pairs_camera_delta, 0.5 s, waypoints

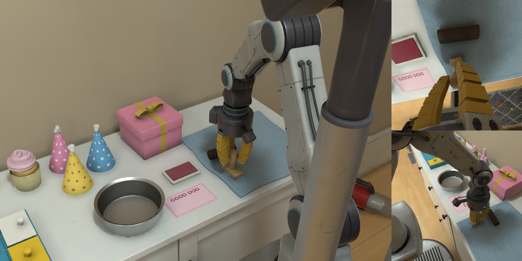R 97 73 1220, -1 82 57, 83 -31 46, 28. Camera 810, 1 -82 -57

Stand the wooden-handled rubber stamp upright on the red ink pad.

position x=+0 y=-11 z=-7 rotation rx=+0.1 ry=+0.0 rz=+0.0 grip=-10
